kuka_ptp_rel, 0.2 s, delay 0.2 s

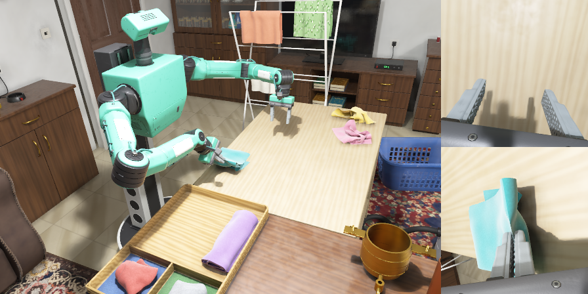R joints 82 43 -108 134 -135 43 -69, 418 -27 847, 24 59 -77, 0 -79 -61, 3. L joints 62 60 -58 105 -94 94 131, 558 330 901, -1 -17 -99, -100 0 1, 70. Torso joints 580. Base. Camera 1064 -1143 1668, -43 75 -51, 88 47 -7

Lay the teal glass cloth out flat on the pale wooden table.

R: PTP_REL {A1 -1.45, A2 2.66, A3 -0.89, A4 -0.37, A5 -1.18, A6 -3.09, A7 -1.86}
R: GRIP(0.3)
